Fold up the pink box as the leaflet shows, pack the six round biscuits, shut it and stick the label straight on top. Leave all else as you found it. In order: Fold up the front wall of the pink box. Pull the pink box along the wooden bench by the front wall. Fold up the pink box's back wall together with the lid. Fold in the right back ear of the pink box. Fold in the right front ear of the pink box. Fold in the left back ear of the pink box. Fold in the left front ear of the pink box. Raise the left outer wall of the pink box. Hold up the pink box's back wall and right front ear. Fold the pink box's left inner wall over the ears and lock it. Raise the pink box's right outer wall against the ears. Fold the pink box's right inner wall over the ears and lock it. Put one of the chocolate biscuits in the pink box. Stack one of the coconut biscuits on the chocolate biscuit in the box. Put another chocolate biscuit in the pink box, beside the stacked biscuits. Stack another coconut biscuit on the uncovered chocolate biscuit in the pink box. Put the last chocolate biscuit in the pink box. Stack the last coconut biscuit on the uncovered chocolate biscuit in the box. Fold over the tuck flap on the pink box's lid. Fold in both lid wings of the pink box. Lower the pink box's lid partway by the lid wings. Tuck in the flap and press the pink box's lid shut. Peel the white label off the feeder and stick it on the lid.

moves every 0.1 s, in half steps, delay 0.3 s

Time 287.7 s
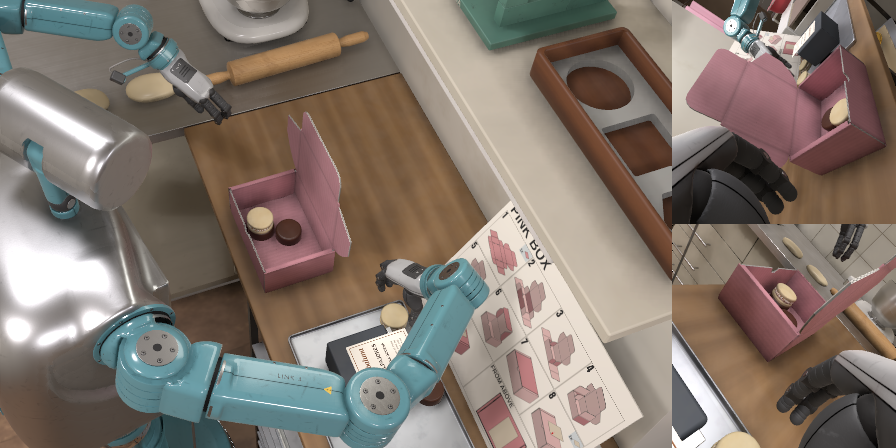C555 R549836445500600501441499581066t515506625i521588625m504587625e529775368 L457816537528595512420517557037t515479624i521428625m504428625e355763544

R499512498
R497532493
R497546493
R498546496e498514505
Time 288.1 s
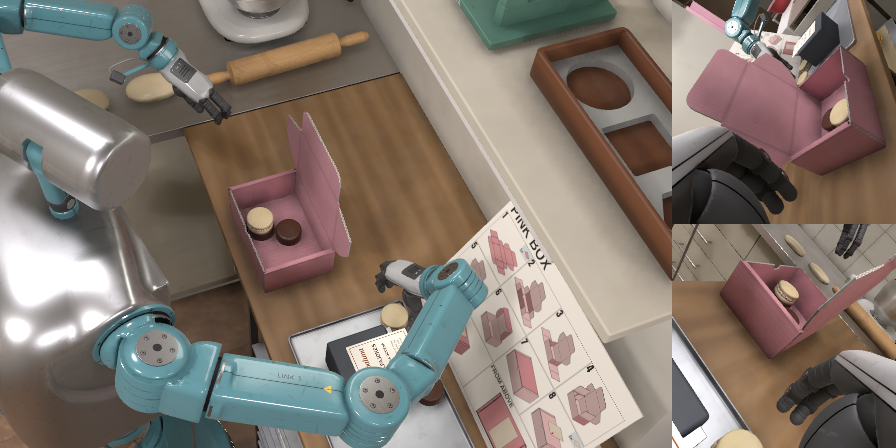C555 R549837445500600500441500580066t515506625i521588625m504587625e529775369 L456816537528595512420517557037t515479624i521428625m504428625e355763544

R500534500
R500524500
R498516501
hold
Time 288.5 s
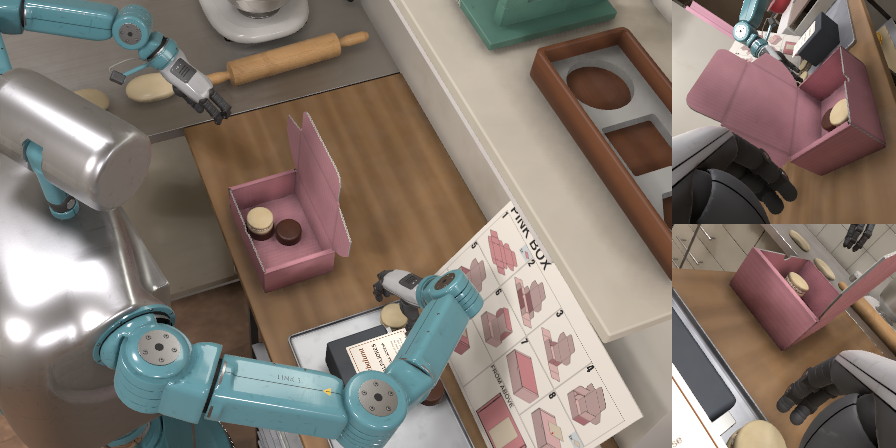C555 R549845444500600500441500581066t515506625i521588625m504587625e529778369 L456816537528595512420517557037t515479624i521428625m504428625e355764544

R500500500
hold
hold
Rt500505500i500495500m500495500
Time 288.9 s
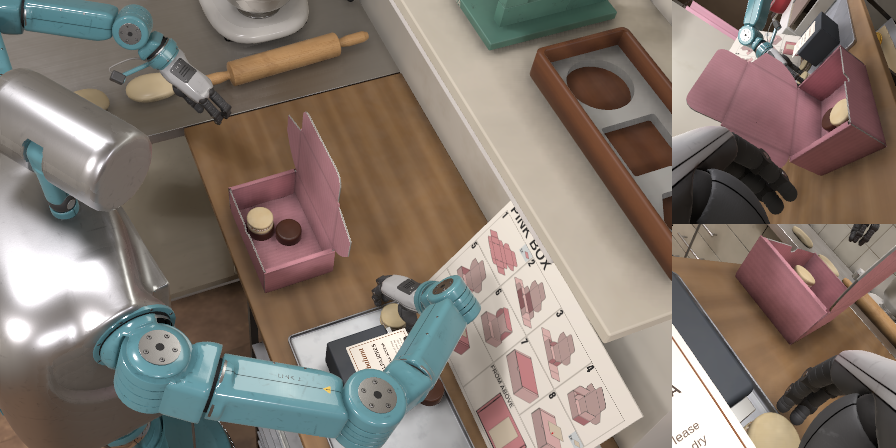C555 R549847444500600500441500580066t515506625i521588625m504587625e528779370 L456816537528595512420517557037t515479624i521428625m504428625e355764544

hold
Ri500495500m500495500
Rt500504500i500495500m500495500
Rt500504500i499500500m500495500
Rt500504500i500501500m500495500
Rt500504500m500495500
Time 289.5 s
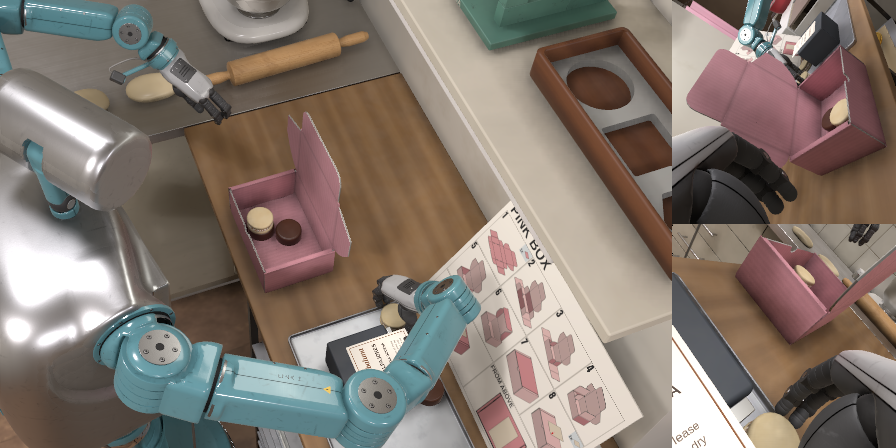C555 R549847444500600500441500581057t515511625i521583625m504582625e528779370 L456816537528595512420517557037t515479624i521428625m504428625e355764544

Rt500504500m500495500
Rt500499500i500499500m501500500
Rt500504500i500496500m500499500
Rt500509499i500493500m500498500
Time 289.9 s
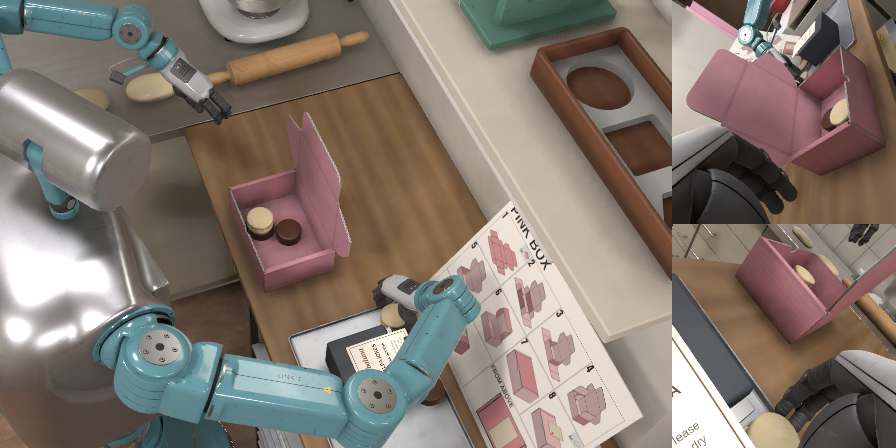C555 R549847444500600500441500581050t515515625i521583625m504576625e528779370 L456816537528595512420517557037t515479624i521428625m504428625e355764544

Rt501512498i500493499m500496499
hold
Rt500512498i500493499m500492498
hold
Rt500511499
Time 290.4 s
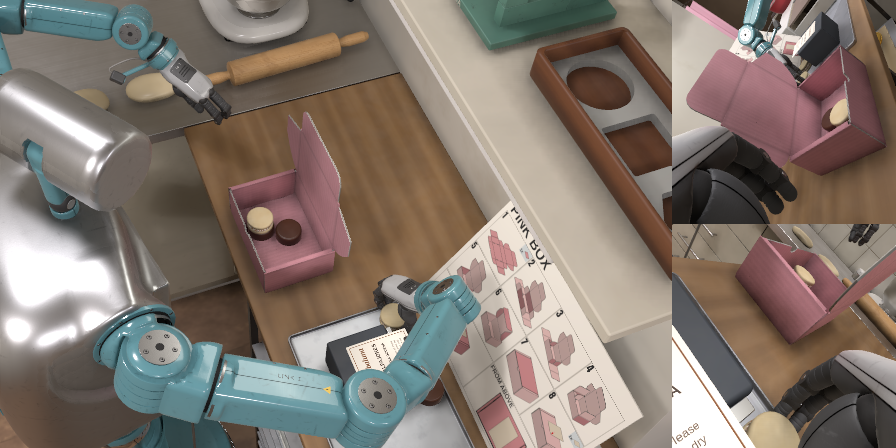C555 R549847444500600500441500581046t516517624i521579625m504577625e528779370 L456816537528595512420517557037t515479624i521428625m504428625e355764544

hold
hold
R500492500
R500480500
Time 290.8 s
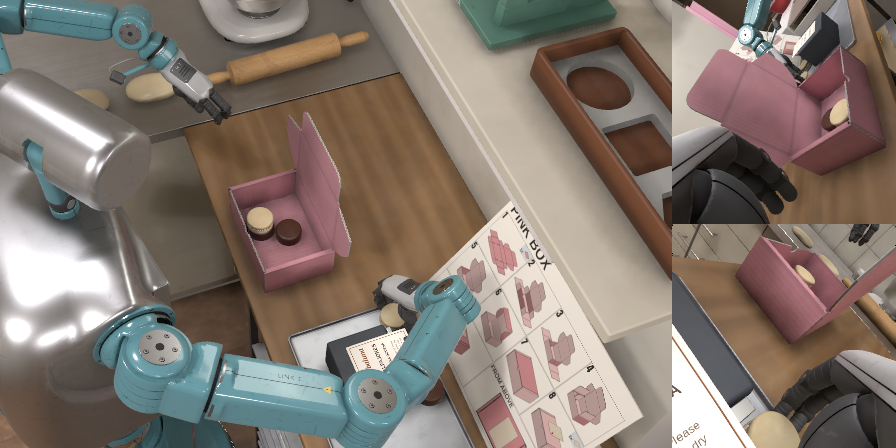C555 R549847444500600500441500581045t515516624i521578625m504576625e528779370 L456816537528595512420517557037t515479624i521428625m504428625e355764544

R500448500
R497420499
R480412489
R456422480e497458449
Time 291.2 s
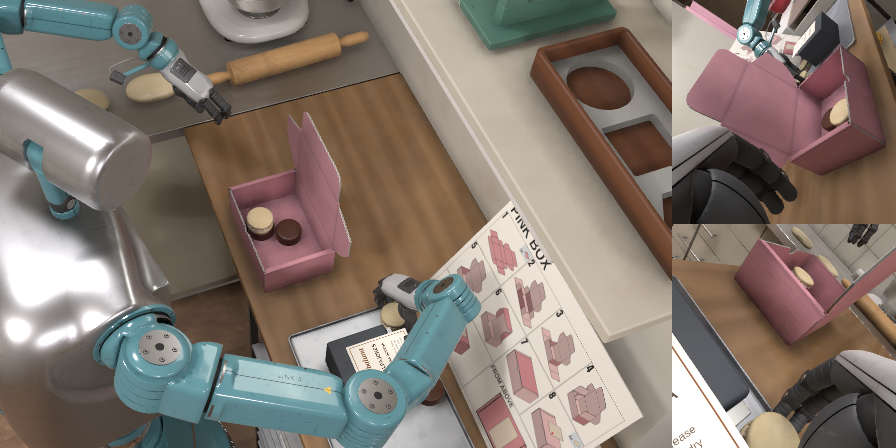C555 R549844444500600500441500581045t515516624i521577625m504576625e529777368 L456816537528595512420517557037t515479624i521428625m504428625e355764544

R433438477500502500500
R418452484500506500500
R409464497501514502500
R405470513501522502500
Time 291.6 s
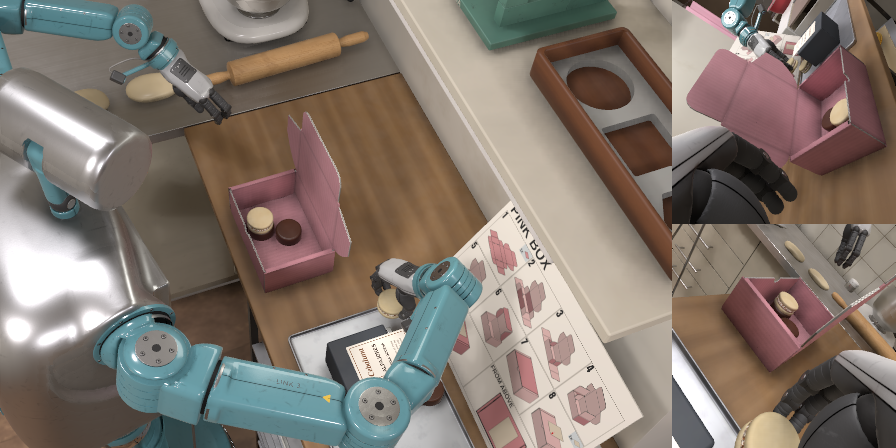C555 R541826440501600500441500581045t515516624i521577625m504576625e528769359 L456816537528595512420517557037t515479624i521428625m504428625e355763544

R406478530499526503500
R412480548501526502500e508480518
R420486562501526502500
R429488573501528502500
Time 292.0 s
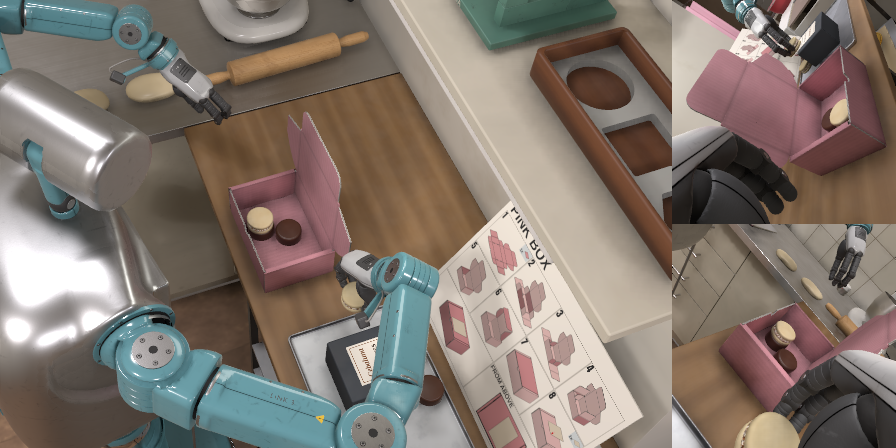C555 R524820441501600500451500587045t515516624i521577625m504576625e527765352 L456816537528595512420517557037t515479624i521428625m504428625e355763544

R440492581501528502500
R451496587501528502500
R461500594501528502500
R470506596500526500500e500498605
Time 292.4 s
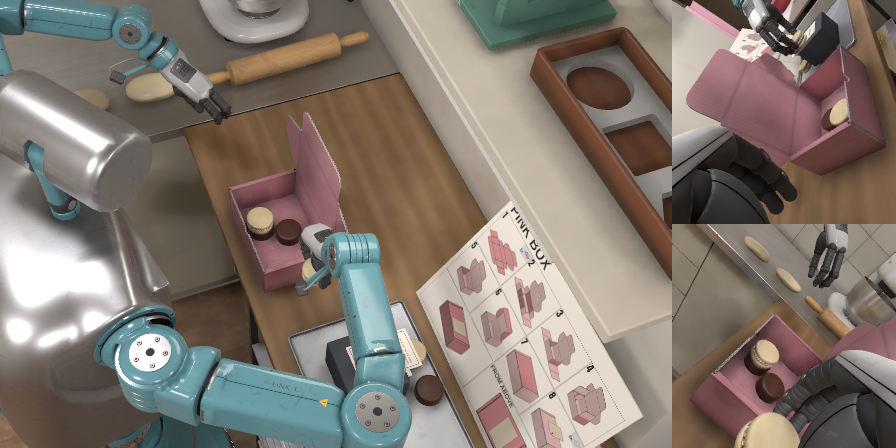C555 R506817457501600500471500596045t515516624i521577625m504576625e530762364 L456816537528595512420517557037t515479624i521428625m504427625e355764544

R479512597500518500500
R485522594502512499500
R493544582
R499562562
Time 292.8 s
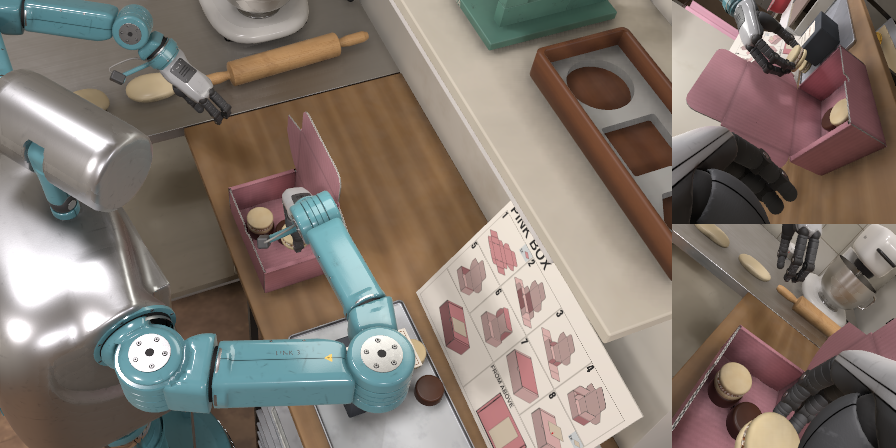C555 R500818474501600499486501599045t515516624i521577625m503576625e530762386 L456816537528595512420517557037t515479624i521428625m504428625e355764544

R502564534
R503558512e493530514
R504554500
R504552498t499513498i499495500m501494499
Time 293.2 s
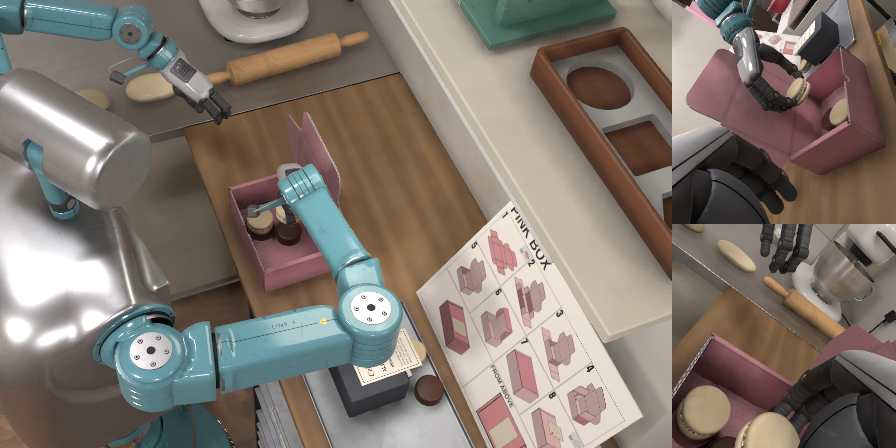C555 R498827489501600500490500599045t515516624i521577625m503576625e527769399 L456816537528595512420517557037t515479624i521428625m504428625e355764544

R502540499
R502528499
R500516500
R500512500
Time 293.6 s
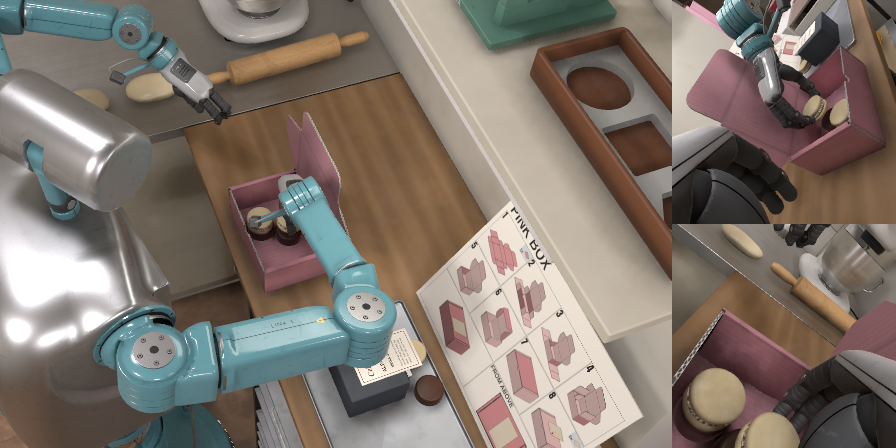C555 R498838490501600500490500599045t515516624i521577625m504576625e526775399 L456816537528595512420517557037t515479624i521428625m504428625e355764544

hold
hold
hold
Rt500506499i500497499m500496499
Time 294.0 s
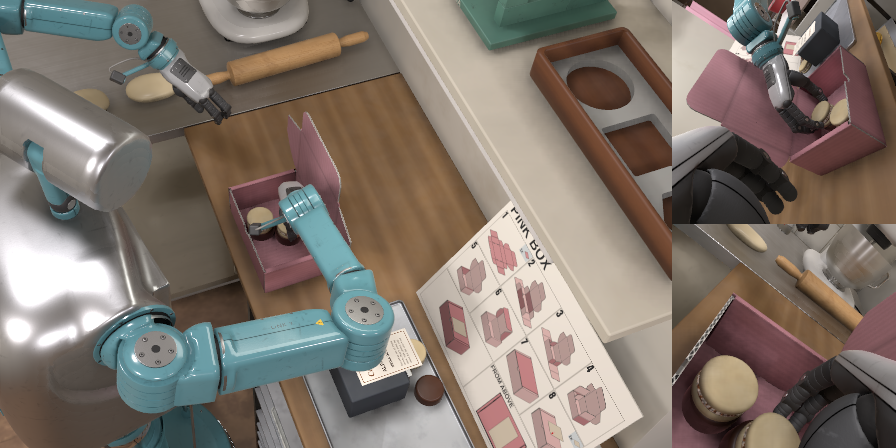C555 R498841490501600500490500599045t514517624i521578626m504577625e526776400 L456816537528595512420517557037t515479624i521428625m504428625e355764544

Rt500499500i500499500m500499500
Ri500501500m500501500
Rt500499500i500502500m500502500
Rt500499500i500503500m500503500
Rt500498500i500503500m500503500
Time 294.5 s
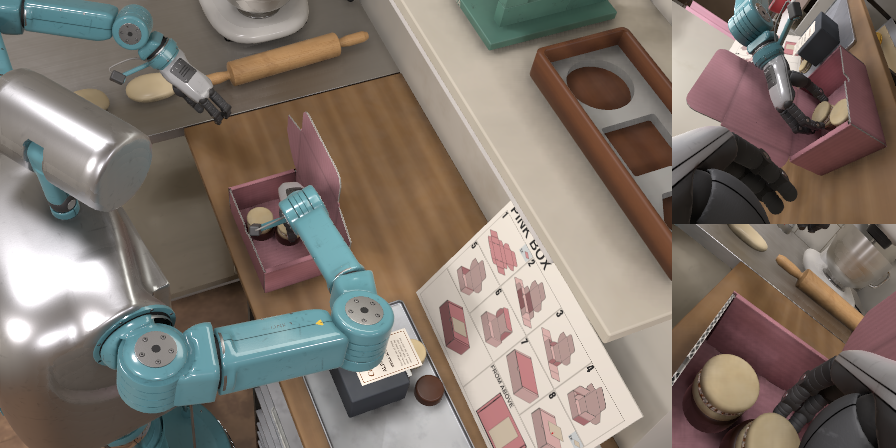C555 R498841490501600500490500599047t514515624i521578625m504577626e526776400 L456816537528595512420517557037t515479624i521428625m504428625e355764544

Rt500494500i500506500m500507500
Ri500504500m500505500
Rt501496500
hold
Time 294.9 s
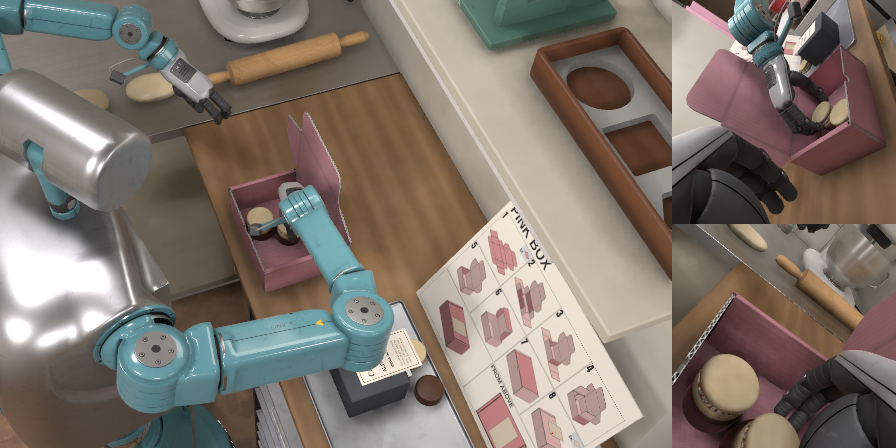C555 R498841490501600500490500599054t514512624i521582625m504581626e526776400 L456816537528595512420517557037t515479624i521428625m504428625e355764544

hold
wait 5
R497472499
R497442499
R498422501
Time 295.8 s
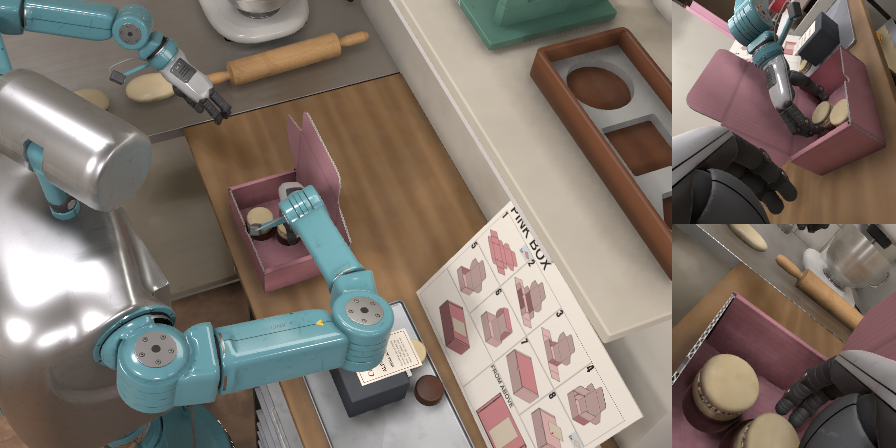C555 R498841490501600500490500599061t515509624i521584625m504584626e526776399 L456816537528595512420517557037t515479624i521428625m504428625e355764544

R500424500e505450498
R500450500
R499482498
R499500498
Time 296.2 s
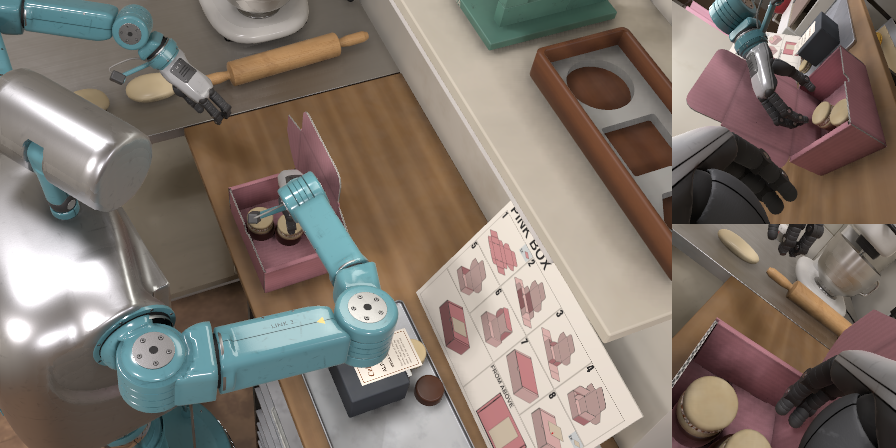C555 R498827490501600501490500599061t515509624i521584625m504584626e527768399 L456816537528595512420517557037t515479624i521428625m504428625e355764544

R500500500
hold
R499486483t500497500i500503500m500503500
R498464451
R502454420i500503500
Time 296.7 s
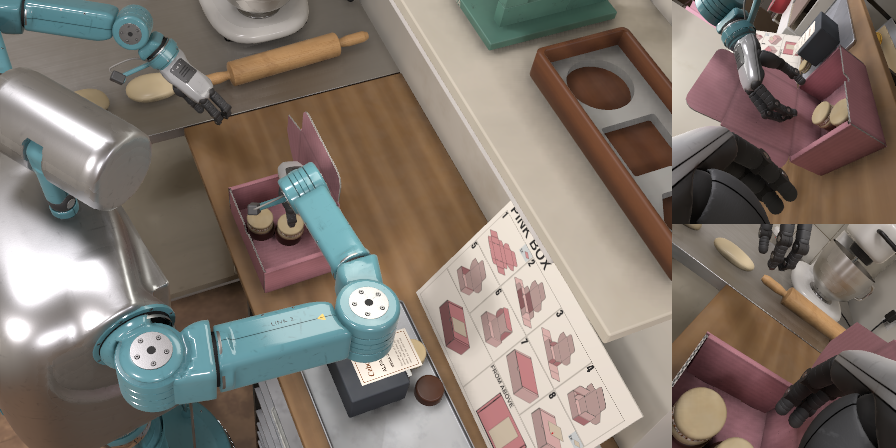C555 R498825490501600500490500599061t515509624i521584625m504584626e527767399 L456816537528595512420517557037t515479624i521428625m504428625e355763544

R507464403
R517480396
R526490396e503486387
R535496397
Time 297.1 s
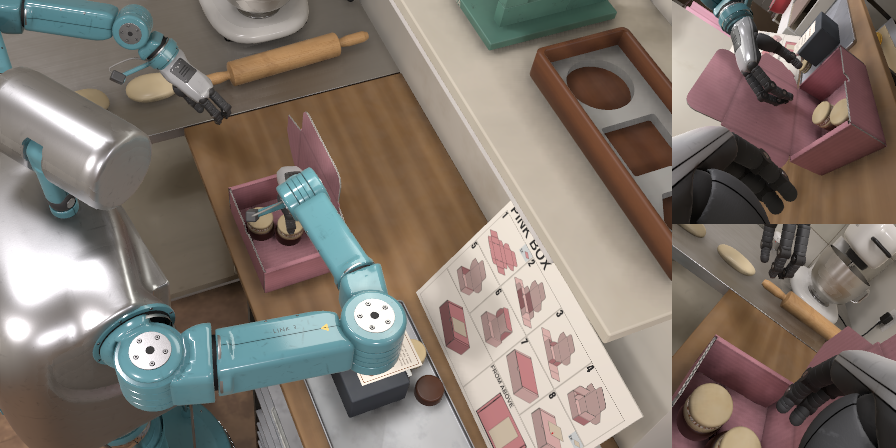C555 R499818475501600501490499599066t515506624i521587625m504587626e530763385 L456816537528595512420517557037t515479624i521428625m504428625e355763544

R540498397
R548498400
R556500405
R563502409498510501500
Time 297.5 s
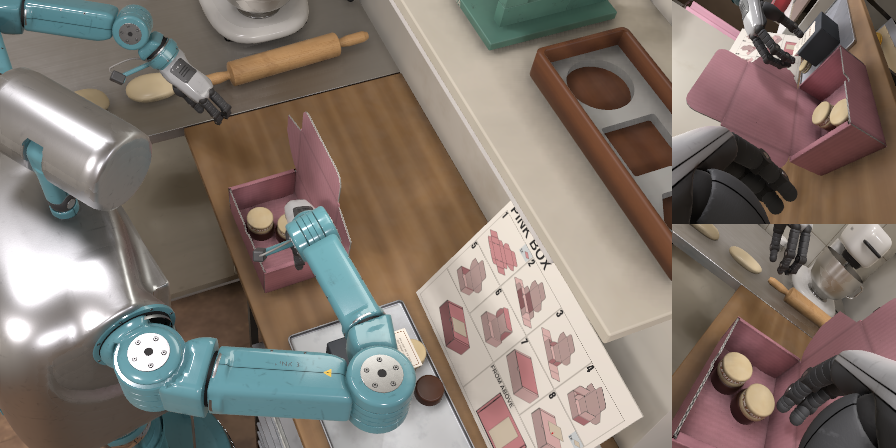C555 R504816457501600501490499599066t515506624i521588625m504587626e529761361 L456816537528595511420517557037t515479624i521428625m504428625e355763544

R566504412498524501500
R569506415498534501500
R574508421498538501500
R580510428500538500500
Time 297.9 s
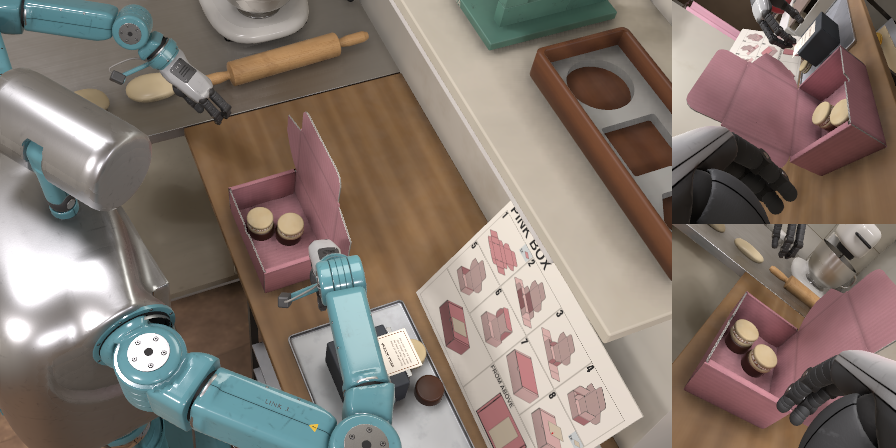C555 R518816435501600501498499600066t515506624i521588625m504587626e521762339 L456816537528595511420517557037t515479624i521428625m504428625e355763544

R585510434500538500500
R590514441500538500500
R592520446499540498500
R592528455499538498500
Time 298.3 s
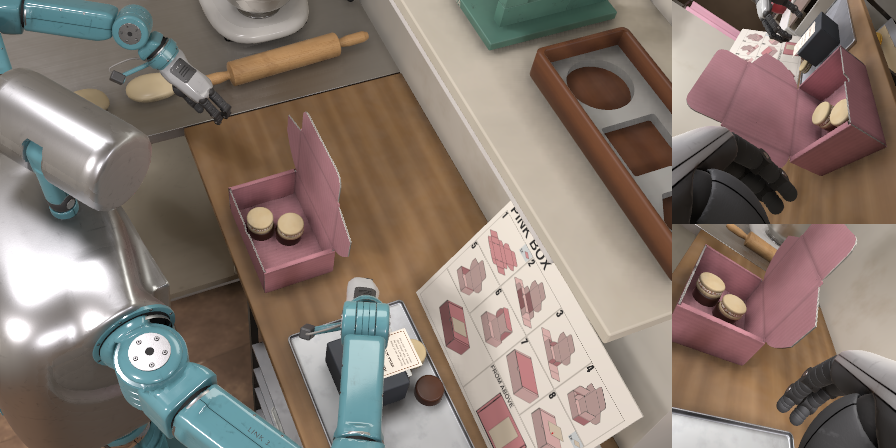C555 R534818420500600501525499597066t515506624i521588625m504587626e512762326 L456816537528595512420517557037t515479624i521428625m504428625e355763544

R591538464500536500500
R582554477500528500500
R564576487e526510528
R541570495
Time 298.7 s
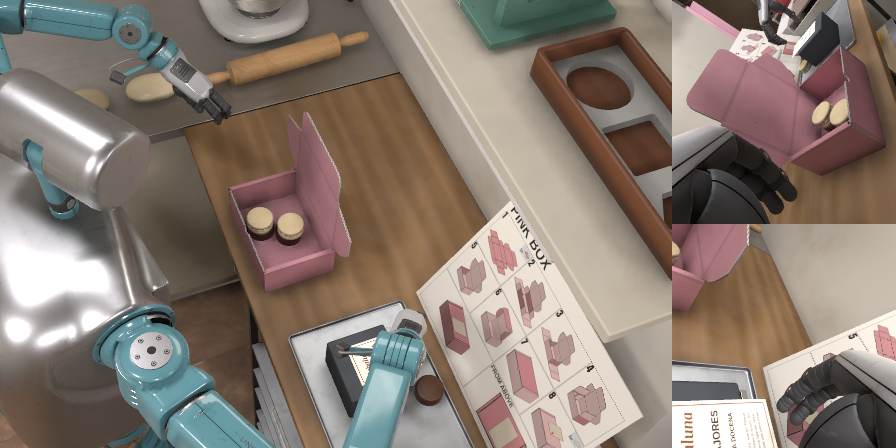C555 R551823411500600501547499588066t515506624i521588625m504587626e511763325 L456816537528595512420517557037t515479624i521428625m504428625e355763544

R520536500499500498500
hold
hold
hold
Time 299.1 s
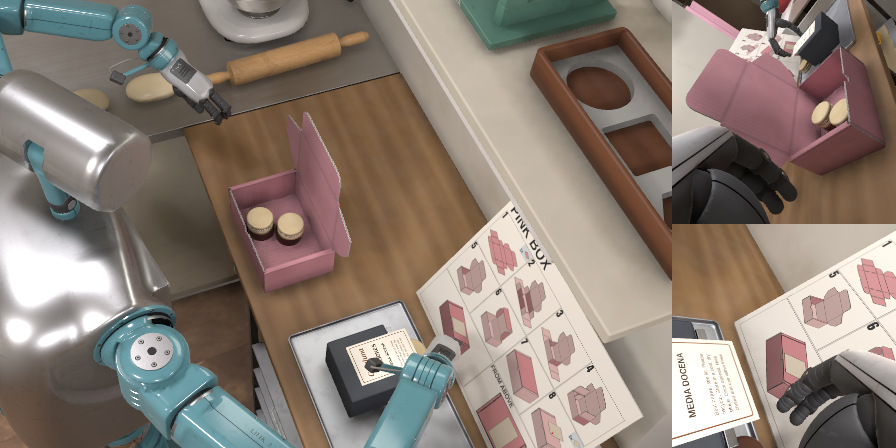C555 R563836408500600501555500583066t515506624i521588625m504587626e515765329 L457816537528595512420517557037t515479624i521428625m504428625e355764544

R499524498
R497544497
R497548499
R500538500
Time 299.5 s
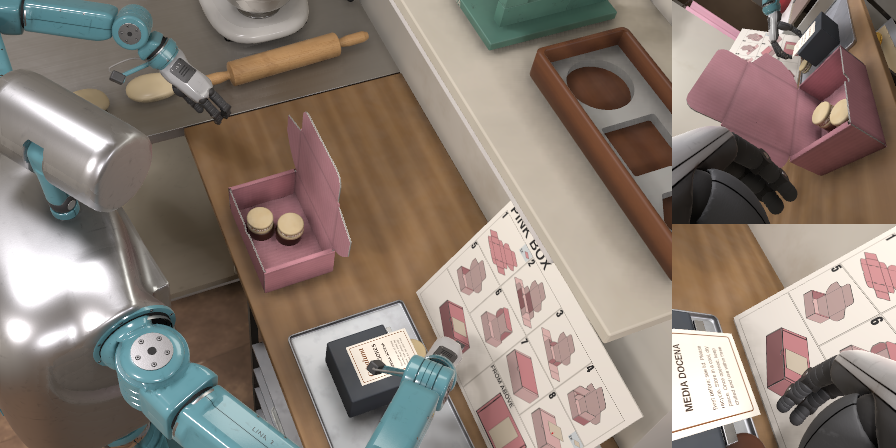C555 R563836408500600500555500583066t515506624i521588625m504587626e515766330 L456816537528595512420517557037t515479624i521428625m504428625e355764544

R500528500
R500518500
R500510500
hold
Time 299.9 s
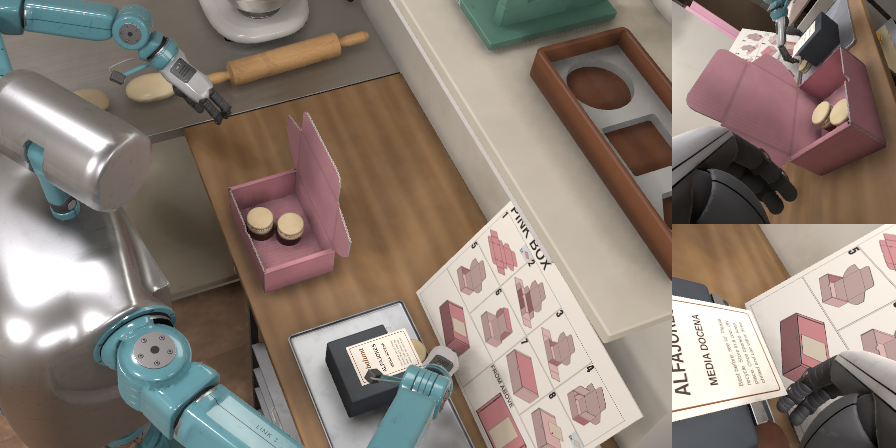C555 R563845408500600500555500583066t515506624i521588625m504587626e516768331 L456816537528595512420517557037t515479624i521428625m504428625e355764544

hold
Rt500503500i500497500m500497500
Rt500505500i500495500m500495500
hold
Rt500504500i500495500m500495500
Rt500504500i500495500m500495500
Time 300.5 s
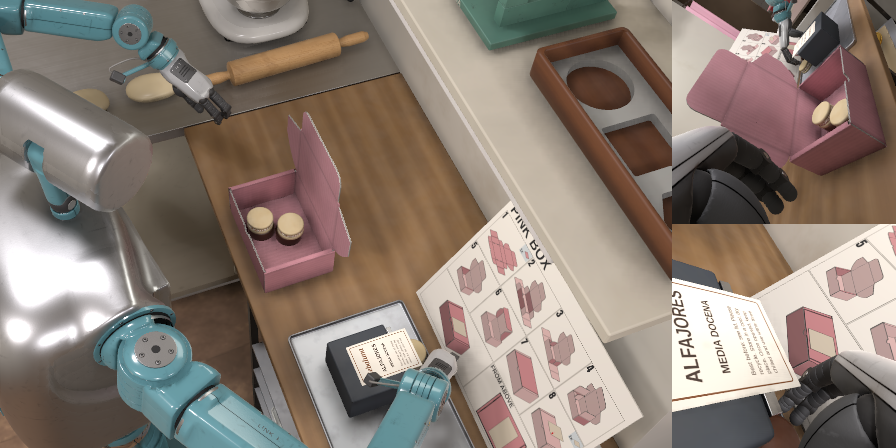C555 R563847408500600500555500583064t515507624i521587625m504586626e516768332 L456816537528595512420517557037t515479624i521428625m504428625e355764544

Rt500504500i500495500m500499500
Rt500504500i500495500
Rt500504500i500495500
Rt500504500i500495500
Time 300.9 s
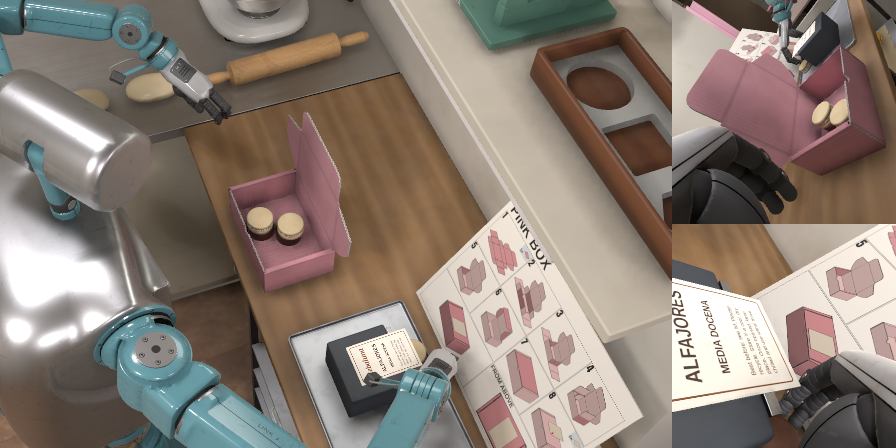C555 R563847408500600500555500583054t515512624i521580625m504582626e516768332 L456816537528595512420517557037t515479624i521428625m504428625e355764544

Rt500504500i500495500
Rt500502500i500498500m501498500
Rt500507499i500496499m501496499
Rt501511499i500493499m501495499
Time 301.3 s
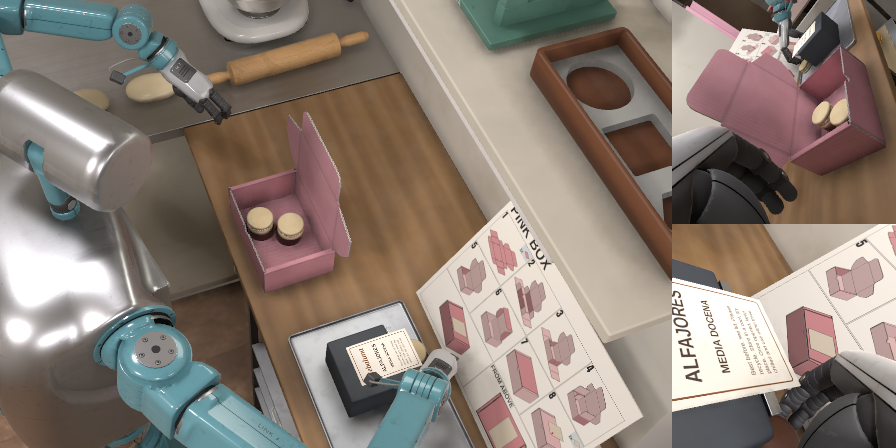C555 R563847408500600500555500583048t515515625i521576626m503582626e516768332 L456816537528595512420517557037t515479624i521428625m504428625e355764544

hold
Rt501511499i499491499m500493499
Rt501511498
Rt501510498i499490498
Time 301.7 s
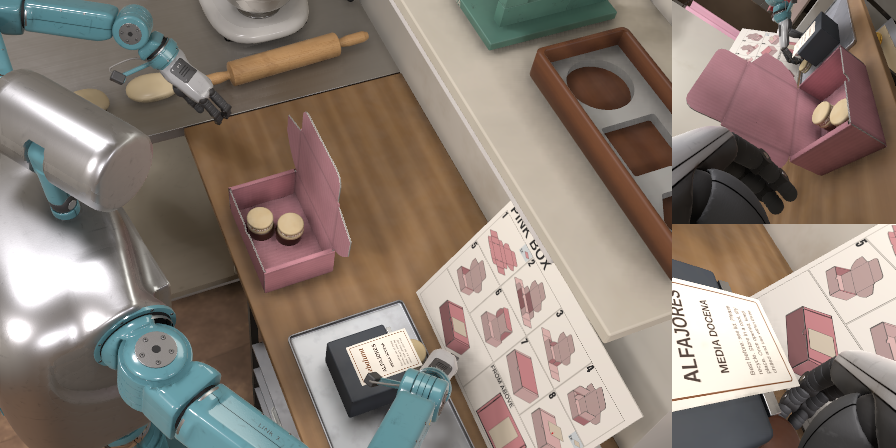C555 R563847408500600500555500583046t515518625i522576626m504582626e516768332 L456816537528595512420517557037t515479624i521428625m504428625e355764544

hold
hold
R499492498
R498482496
R503466492
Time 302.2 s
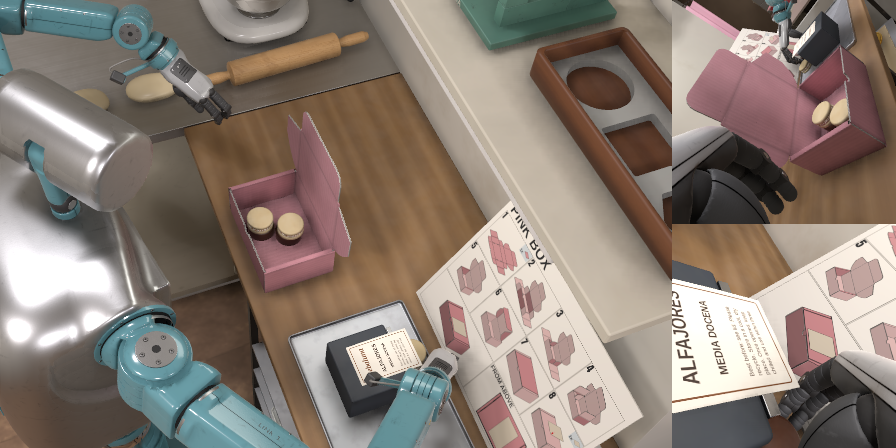C555 R563847408500600500555499583045t515518624i521576625m504581626e516768332 L456816537528595512420517557037t515479624i521428625m504428625e355764544

R508454488
R506446489
R501442493
R501442497
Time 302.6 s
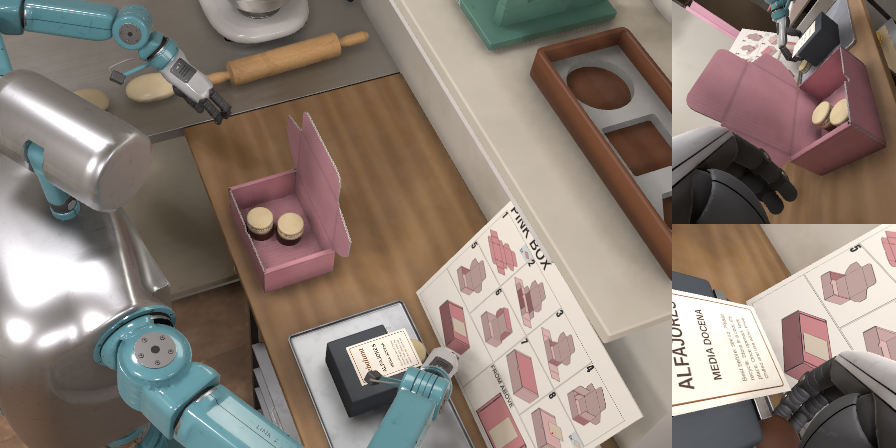C555 R564841407500600500555500583044t515517624i521575625m504577625e515767330 L456816537528595512420517557037t515479624i521428625m504428625e355764544

R496444500
R470448511
R440454522
R422468537
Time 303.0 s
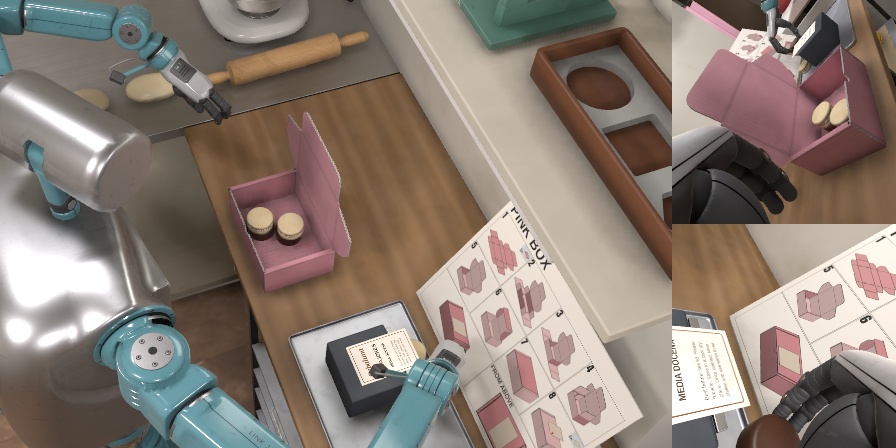C555 R563829406500600500555499583044t515517624i521575625m504577625e512764326 L456816537528595512420517557037t515479624i521428625m504428625e355764544

R417484545
R417494554
R418498556t502511499m500499500e521496523
R419498560
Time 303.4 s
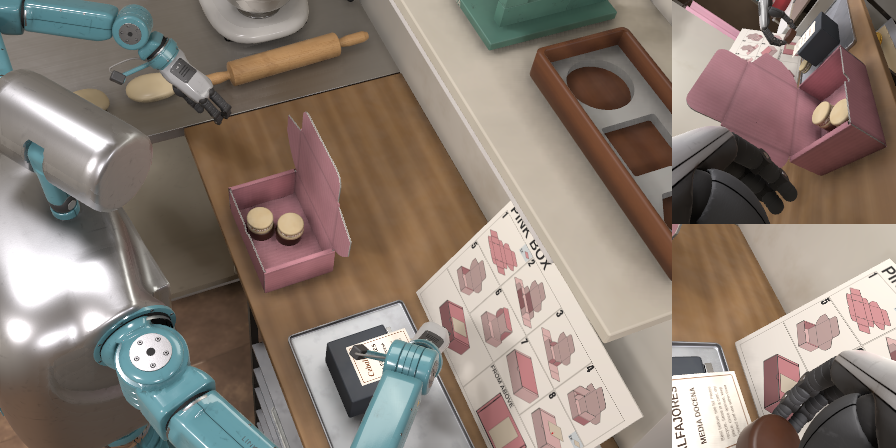C555 R551822411501600500555499583044t515517624i521575625m504577625e511763325 L456816537528595512420517557037t515479624i521428625m504428625e355764544

R420498562
R422500565
R427498567
R430500570
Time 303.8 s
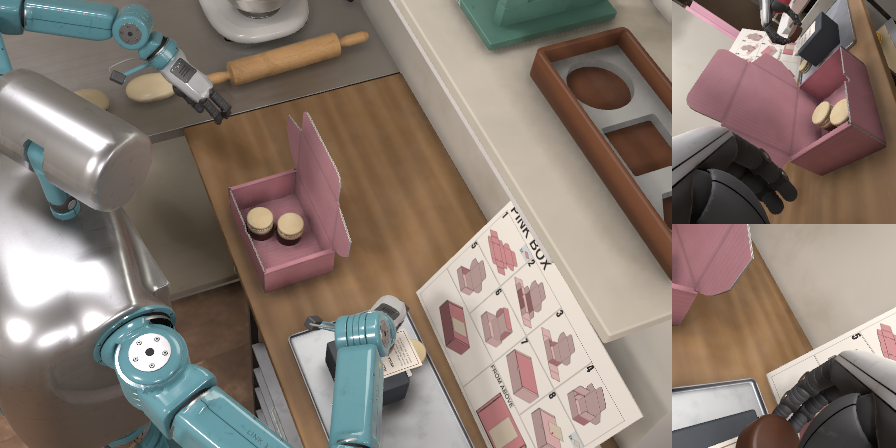C555 R534822423501600500555500583044t515517624i521575625m504577625e516763332 L456816537528595512420517557037t515479624i521428625m504428625e355764544

R434500573e545504596
R435500575500506500500
R438498578500516500500
R442500581500526500500
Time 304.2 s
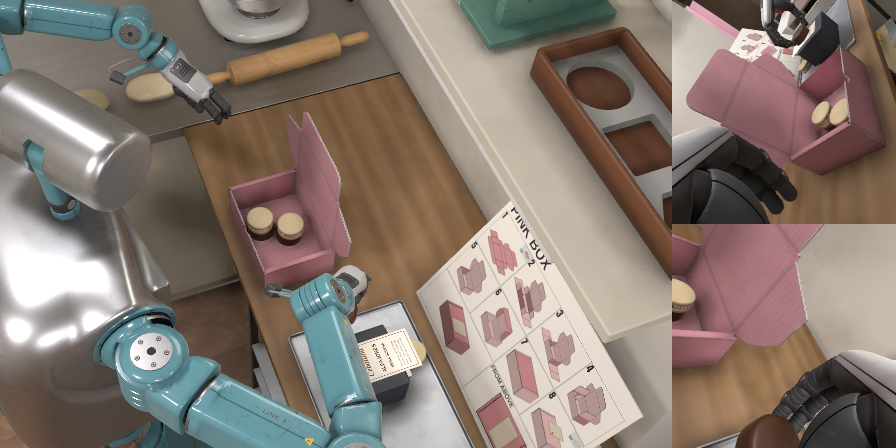C555 R517822439500600500555500583044t515517624i521575625m504577625e526765349 L456816537528595512420517557037t515479624i521428625m504428625e355764544

R445502583500534500500e509514654
R448504586502538499500
R453508586502538499500
R460524583500538500500e467528633
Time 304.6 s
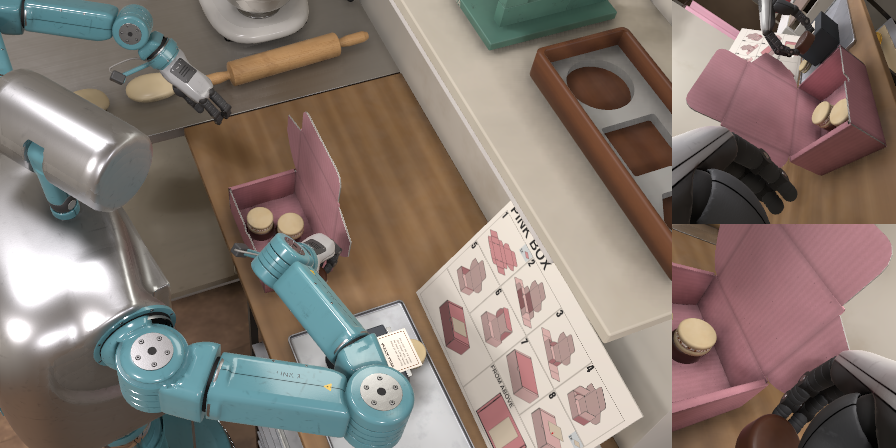C555 R505822455500600500569500573043t515517624i521575625m504577625e531768378 L456816537528595512420517557037t515479624i521428625m504428625e355764544

R471532574500534500500
R483526545500522500500
hold
hold
